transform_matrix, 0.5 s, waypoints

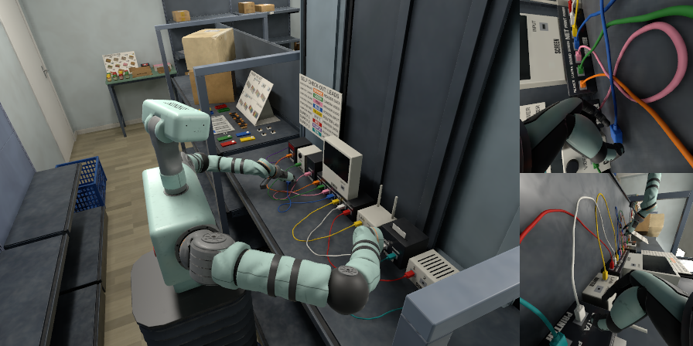R 582 -158 89, 71 0 -71, -1 100 0, 14, tips 12 20 105, 13 58 105, 5 36 62. L 530 397 18, 40 59 -71, -83 56 0, 21, tips 13 -16 104, 13 -62 105, 6 -37 62. Base. Camera -13 -774 882, 27 80 -53, 93 -36 -7
right matrix: -0.707 -0.006 0.707 0.582 -0.006 1.000 0.003 -0.158 -0.707 -0.002 -0.707 0.089; gripper: 0.014; thumb: 0.012 0.020 0.105; index: 0.013 0.058 0.105; middle: 0.005 0.036 0.062
left matrix: -0.400 -0.826 0.397 0.530 -0.583 0.564 0.585 0.397 -0.707 0.003 -0.707 0.018; gripper: 0.021; thumb: 0.013 -0.016 0.104; index: 0.013 -0.062 0.105; middle: 0.006 -0.037 0.062
base: 0.000 0.000 0.000

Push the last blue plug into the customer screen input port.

right matrix: -0.706 -0.006 0.708 0.582 -0.006 1.000 0.003 -0.158 -0.708 -0.002 -0.706 0.090; gripper: 0.015
left matrix: -0.400 -0.826 0.397 0.529 -0.583 0.564 0.585 0.396 -0.707 0.002 -0.707 0.014; gripper: 0.014; thumb: 0.013 -0.021 0.104; index: 0.013 -0.058 0.105
